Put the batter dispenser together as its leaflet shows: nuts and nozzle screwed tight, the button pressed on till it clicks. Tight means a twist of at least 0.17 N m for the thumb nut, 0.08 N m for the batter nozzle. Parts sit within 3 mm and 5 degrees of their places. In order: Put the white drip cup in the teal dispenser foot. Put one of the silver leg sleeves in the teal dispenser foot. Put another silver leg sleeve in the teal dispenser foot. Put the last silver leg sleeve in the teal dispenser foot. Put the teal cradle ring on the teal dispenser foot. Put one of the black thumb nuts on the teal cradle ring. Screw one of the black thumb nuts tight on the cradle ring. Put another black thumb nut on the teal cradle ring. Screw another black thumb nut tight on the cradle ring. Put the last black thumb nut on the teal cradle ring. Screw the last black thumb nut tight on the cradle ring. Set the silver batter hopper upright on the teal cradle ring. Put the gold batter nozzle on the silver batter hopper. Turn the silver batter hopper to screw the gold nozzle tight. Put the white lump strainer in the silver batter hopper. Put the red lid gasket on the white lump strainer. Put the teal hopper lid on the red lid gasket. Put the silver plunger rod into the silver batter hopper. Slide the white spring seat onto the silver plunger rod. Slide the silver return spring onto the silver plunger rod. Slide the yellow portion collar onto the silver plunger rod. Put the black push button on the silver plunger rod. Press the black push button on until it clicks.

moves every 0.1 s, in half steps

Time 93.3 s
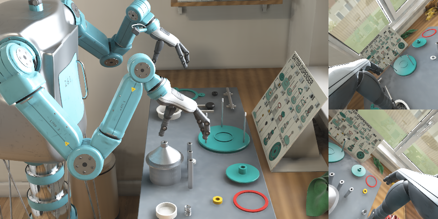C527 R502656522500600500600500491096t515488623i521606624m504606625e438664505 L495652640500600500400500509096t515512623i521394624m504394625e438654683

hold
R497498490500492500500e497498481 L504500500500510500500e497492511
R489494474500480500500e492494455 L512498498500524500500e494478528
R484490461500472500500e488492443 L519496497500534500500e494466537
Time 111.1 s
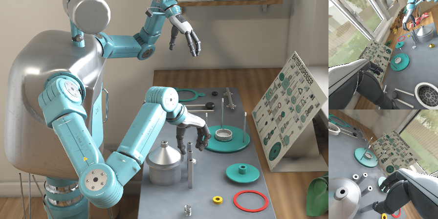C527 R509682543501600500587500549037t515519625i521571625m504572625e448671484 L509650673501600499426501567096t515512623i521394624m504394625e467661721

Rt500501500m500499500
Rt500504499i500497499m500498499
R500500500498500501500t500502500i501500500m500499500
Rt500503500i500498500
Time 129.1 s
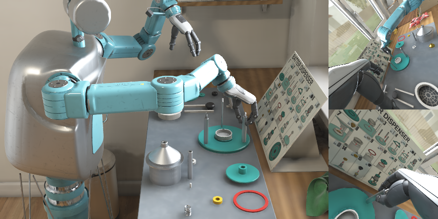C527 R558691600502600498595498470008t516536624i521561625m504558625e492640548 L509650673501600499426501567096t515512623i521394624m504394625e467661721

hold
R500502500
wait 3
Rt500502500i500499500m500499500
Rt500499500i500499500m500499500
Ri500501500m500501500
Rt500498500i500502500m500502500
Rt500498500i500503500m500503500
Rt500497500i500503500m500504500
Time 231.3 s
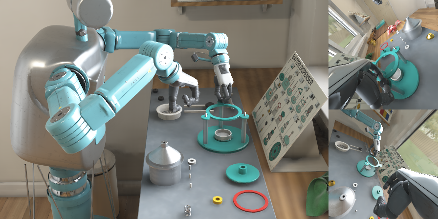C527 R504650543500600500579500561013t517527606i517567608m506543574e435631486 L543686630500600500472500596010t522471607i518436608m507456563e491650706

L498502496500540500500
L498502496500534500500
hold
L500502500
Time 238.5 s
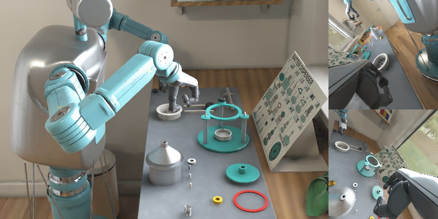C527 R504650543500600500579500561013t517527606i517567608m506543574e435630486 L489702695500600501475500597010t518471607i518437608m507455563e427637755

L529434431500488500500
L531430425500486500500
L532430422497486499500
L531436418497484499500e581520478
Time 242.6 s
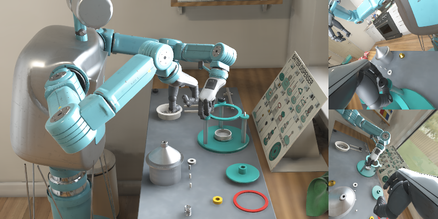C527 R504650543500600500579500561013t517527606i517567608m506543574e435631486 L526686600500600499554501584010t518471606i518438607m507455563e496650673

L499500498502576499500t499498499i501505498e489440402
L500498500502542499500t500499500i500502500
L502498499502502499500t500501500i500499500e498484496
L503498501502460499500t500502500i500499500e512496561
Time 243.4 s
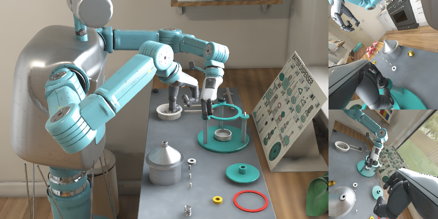C527 R504650543500600500579500561013t517527606i517567608m506543574e435631486 L526686601500600501512499599018t517477607i517433607m507455563e497643683

L499498503497404499500i499497500m500501504
L499498503497408499500t500499499m500500506
L499498503498410501500i500499500m500500506e497474520
L498498501498410501500m500500506e500488500
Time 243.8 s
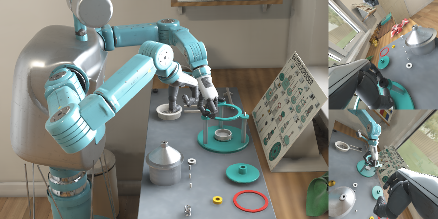C527 R504650543500600500579500561013t517527606i517567608m506543574e435631486 L526686602500600501447499585018t517476606i517431608m507456569e496637692

L498498501500406500500m500501505
L498498501500398500500
L496498502500390500500m500500502
L496498502500388500500
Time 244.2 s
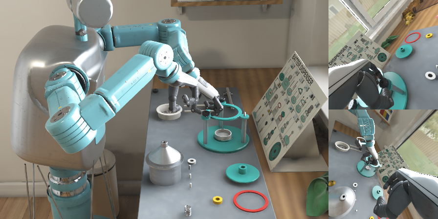C527 R504650543500600500579500561013t517527606i517567608m506543574e435631486 L525685602499600500403499526018t517476606i517431608m507457573e497635684

L498500501500388500500e499492403
L496500500502388499500
L496500500502386499500t500495500i500505500e484500393
L495502498503386501500e476494393
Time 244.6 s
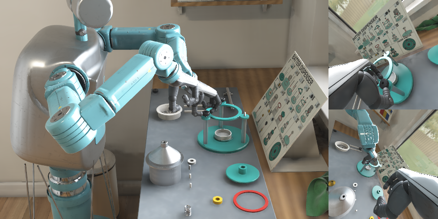C527 R504650543500600500579500561013t517527606i517567608m506543574e435631486 L525685602500600499415499447015t517474606i517433608m507456574e495635664

L495500498503410501500i500505500
L496500500502456499500t500502500i500505500
L500500500500510500500i501505500
L503502501501564502500t500500499i500501499
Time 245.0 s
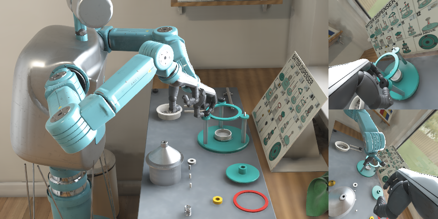C527 R504650543500600500579500561013t517527606i517567608m506543574e435631486 L525685602500600500426500432013t517475606i518437608m507456574e493634655

L503502501501600502500t501497499i501502498m500500498e520480586
L502500499500612500500t501494498i501504497m500500497
L502500499500612500500t500496499m500500497
L502500499498610501500t500495499i501506498m500500497
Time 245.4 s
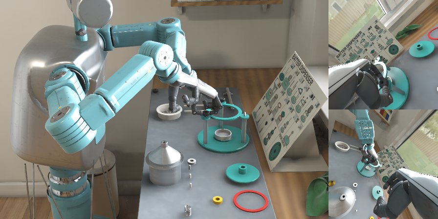C527 R504650543500600500579500561013t517527606i517567608m506543574e435631486 L525685602500600501400500506010t518472606i518437607m507456571e496632674

L502500499498610501500m500500497
L502500499499612503500i501507498m500500497
L502500499501608502500t499496498m500500497
L502502499498598501500
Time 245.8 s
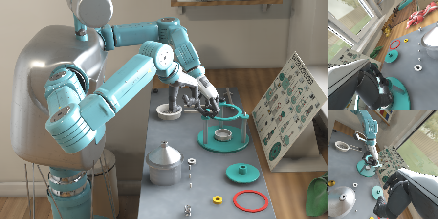C527 R504650543500600500579500561013t517527606i517567608m506543574e435631486 L526685602500600501435499576010t518471606i518436608m507456567e496635690

L501502497498592501500i501507497m500500497
L501502497498588501500
L501502497498588501500
L501502497500592500500m500499498
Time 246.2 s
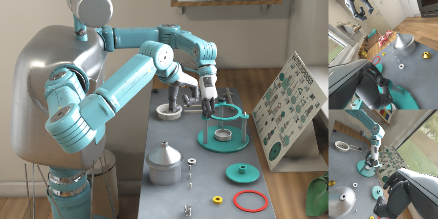C527 R504650543500600500579500561013t517527606i517567608m506543574e435631486 L526685601500600500494500600010t518471606i518436608m507456565e496642690

L501502497500600500500e507514427
L498502496500602500500
L498502496500594500500
L498502496502586499500t499497499e489474384
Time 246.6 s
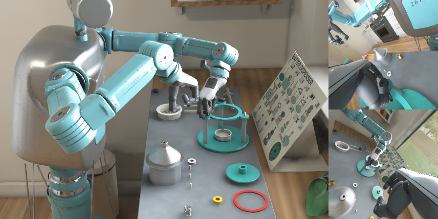C527 R504650543500600500579500561013t517527606i517567608m506543574e435631486 L526685601499600499560501580010t518471606i518436608m507455563e496644673

L499502498502562499500t500499499i501503499
L499500498502526499500t501500500i500500501
L502502499502480499500t500501500i500499500
L503502501504440498500t499502500i499498500e513504590
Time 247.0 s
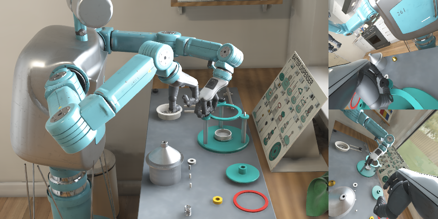C527 R504650543500600500579500561013t517527606i517567608m506543574e435631486 L526685600500600500565500576012t518472607i518435608m507455563e495641664

L502502504502416499500t499503500i500497499
L502500504500404500500t499504501i499496500
L502498504500398500500t500504500e497466597
L499498503497404499500t500502500i500497500m500501504e492440572
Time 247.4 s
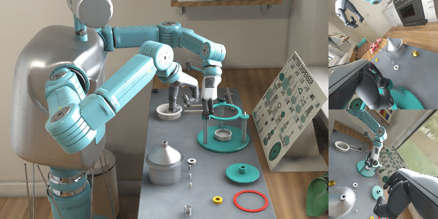C527 R504650543500600500579500561013t517527606i517567608m506543574e435631486 L526685601500600501501499600018t517476607i517431608m507455563e497638686

L499498503497414499500t500500499m500501507
L500498504497418499500m500502507
L500500504500420500500m500500506
L499500503500420500500m500500504e497478495
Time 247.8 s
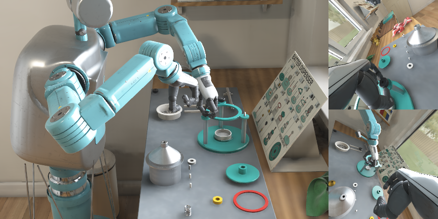C527 R504650543500600500579500561013t517527606i517567608m506543574e435631486 L526685602500600501445499584017t517476606i517430608m507457571e494625691

L498500501500414500500m500499503e505516484
L499500503498402501500
L500498500499392498500
L497498499499388498500
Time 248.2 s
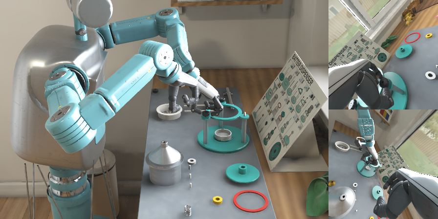C527 R504650543500600500579500561013t517527606i517567608m506543574e435630486 L525685602500600500404500527018t517476606i517430608m507456574e496626684

L497500499500386500500e497494400
L498502501502386499500e494516399
L496500500503388501500t500495500i500505500
L493502499501388502500
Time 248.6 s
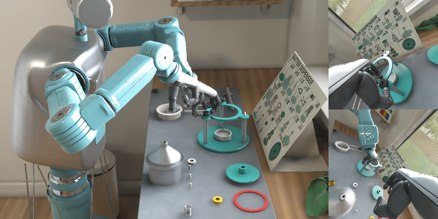C527 R504650543500600500579500561013t517527606i517567608m506543574e435631486 L525685602500600499415499448015t517474606i517432608m507456574e495628664

L495500498503408501500i500505500
Lt500502500i501505500
L500502500500512500500i501505500
L501502502500564500500t500501500i500502499
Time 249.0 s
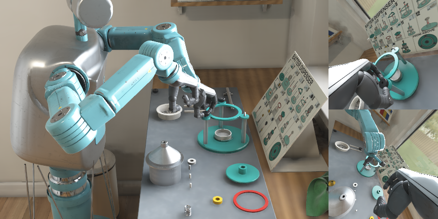C527 R504650543500600500579500561013t517527606i517567608m506543574e435631486 L525685602500600499426500433013t517475606i518437609m507456574e492631655

L501500502500598500500t500497499i500503498m500500498
L502500499500610500500t501494498i501504497m500500497e519500601
L502500499500612500500t500495498
L504500498500612500500t500495498i501507497m500500497
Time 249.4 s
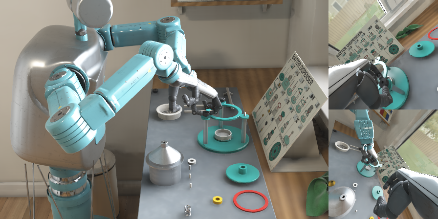C527 R504650543500600500579500561013t517527606i517567608m506543574e435631486 L525686602500600500400500506010t517471606i518437608m507456571e496631674

L504498498501612502500m500500497
L503500496501612502500m500500497
L503500496498608501500m500500497
L503500496498598501500
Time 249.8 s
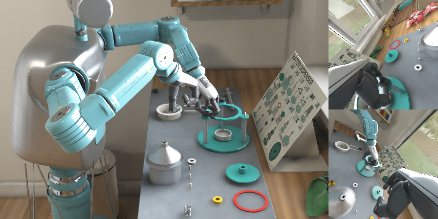C527 R504650543500600500579500561013t517527606i517567608m506543574e435631486 L526686602499600501434499576009t517471606i518437608m507456567e496635691

L500500496498592501500m500500497
L500500496499590498500
L501500497499590498500m500500497e505526475
L501500497500592500500
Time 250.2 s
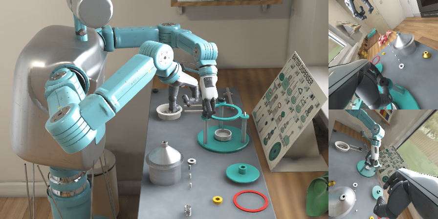C527 R504650543500600500579500561013t517527606i517567608m506543574e435631486 L526685601500600501494499600009t518471606i518437608m507456564e496640690

L498500496500600500500e507516427
L498500496500602500500
L496500497500596500500
L497500499500586500500e486484383
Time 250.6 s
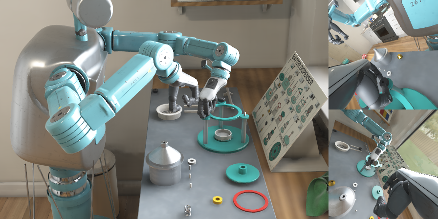C527 R504650543500600500579500561013t517527606i517567608m506543574e435631486 L526685600499600500560501580009t518470606i518436608m507456563e496643672

L497500499499562498500
L498500501501530497500
hold
hold
